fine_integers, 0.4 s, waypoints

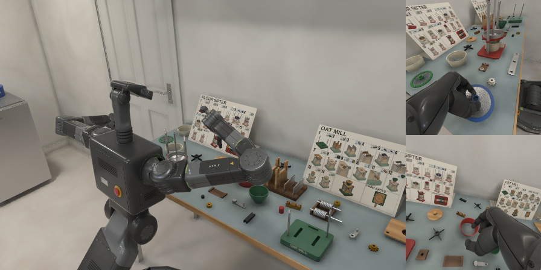R 416 -163 263, 9 33 -94, 97 -26 0, 18, tips 15 24 124, 15 70 126, 6 43 74, -10 40 66, -21 39 59. L 299 461 46, -30 -36 -88, -77 64 0, 7, tips 16 -31 124, 16 -62 125, 7 -44 63, -10 -42 56, -22 -42 51. Base. Camera -560 -1045 991, 61 64 -46, 70 -71 -6
41614,-16251,26275,-23053,-17662,-4062,1778,1490,2383,12421,1482,6987,12570,630,4335,7383,-964,4035,6587,-2147,3895,5938,29871,46067,4634,11390,-24333,2800,712,1576,-3129,12390,1587,-6231,12462,664,-4449,6312,-1029,-4174,5636,-2183,-4154,5125,0,0,0

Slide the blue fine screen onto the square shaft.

41618,-16248,26315,-23052,-17662,-4068,1795,1488,2380,12422,1475,6886,12484,623,4351,7412,-970,4064,6511,-2125,3892,5930,29871,46067,6034,11390,-24379,2871,0,1676,-3529,12290,1615,-5951,12370,664,-4449,6612,-1012,-4243,5840,-2116,-4075,5183,9,-13,2
